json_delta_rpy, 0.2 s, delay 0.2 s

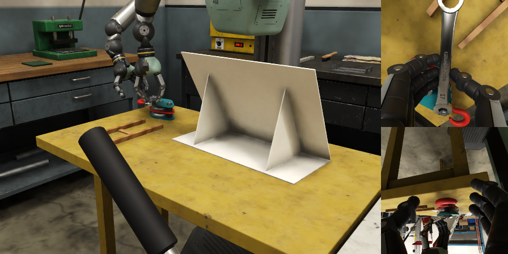R 378 -299 905, -11 67 -73, -99 -16 1, 79, tips 0 -49 145, 23 47 147, 0 48 146, -23 48 146. L 394 -55 938, -3 15 -99, 87 -47 -10, 13, tips 0 16 144, 23 -15 146, 0 -15 146, -23 -15 146. Base. Camera 864 1139 1263, -44 -84 -32, -89 46 0

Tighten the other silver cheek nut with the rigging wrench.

{"left": {"position": {"x": -1.0, "y": -2.7, "z": 0.9}, "grip": 0.00, "middle": {"middle_x": 0.0, "middle_y": 1.2, "middle_z": -1.0}}}
